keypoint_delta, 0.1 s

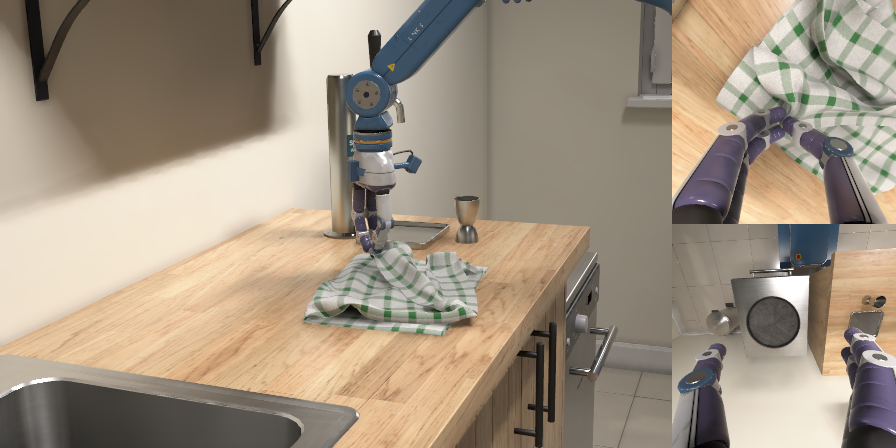R 375 6 1960, 0 100 0, -41 0 -91, 126, tips 0 -75 146, 12 74 147, -12 74 147. L 48 374 1428, 0 100 0, 40 0 -92, 0, tips 0 7 146, 12 -6 147, -12 -5 147. Camera 1340, -1 23 97, 100 4 0

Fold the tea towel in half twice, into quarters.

R500500500 L495499499500499497499500497t500475486i500520490m500518491
